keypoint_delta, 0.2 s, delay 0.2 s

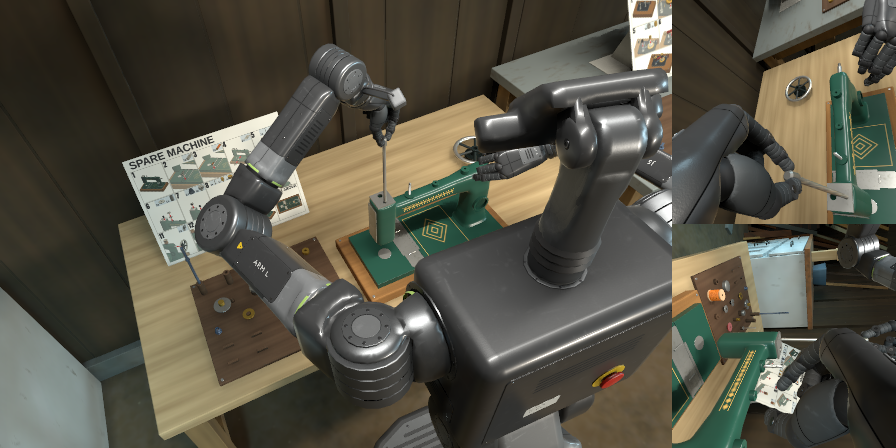R 260 755 794, -54 68 50, -78 -19 -60, 10, tips 15 29 124, 15 64 125, 6 43 75, -10 40 66, -22 39 59. L 45 618 769, 0 100 0, -62 0 -78, 0, tips 16 -36 124, 16 -57 125, 7 -45 62, -10 -43 56, -22 -42 50. Base. Camera 1036, -6 75 66, 100 8 0

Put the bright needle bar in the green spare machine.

R500500500503501503496499497t500500500i499501501m500500500r500500499l500500500 L500506500503501503498501496t501489497i502511496m500500500r500501500l501501500 B500500500
